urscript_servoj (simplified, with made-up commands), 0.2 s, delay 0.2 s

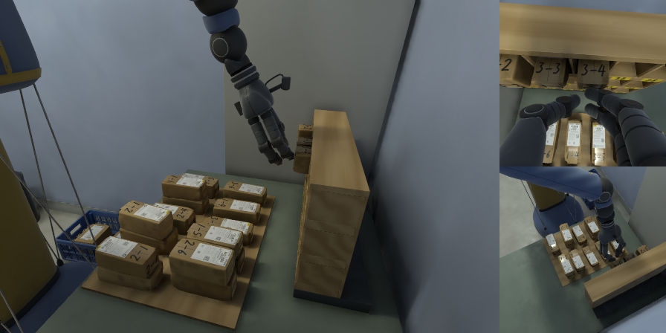R joints 104 14 -124 89 -53 -16 -102, 951 -10 239, 50 -2 -87, -5 -100 0, 7, tips 0 -16 176, 15 12 177, -15 15 178. Torso joints 848. Base. Camera 972 -593 503, -15 87 -47, 98 18 2
servoj([1.8112, 0.2392, -2.1675, 1.5606, -0.9270, -0.2799, -1.7822])
rq_move(244)
set_thumb([0.000, -0.016, 0.176])
set_index([0.015, 0.012, 0.177])
set_middle([-0.015, 0.015, 0.178])
set_torso([0.848])
set_base([0.000, 0.000, 0.0000])

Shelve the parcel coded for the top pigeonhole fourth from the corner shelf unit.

servoj([1.8186, 0.2473, -2.1634, 1.5986, -0.9398, -0.2959, -1.7581])
rq_move(224)
set_thumb([0.000, -0.021, 0.177])
set_index([0.015, 0.025, 0.180])
set_middle([-0.015, 0.020, 0.178])
set_base([0.000, 0.000, -0.0001])
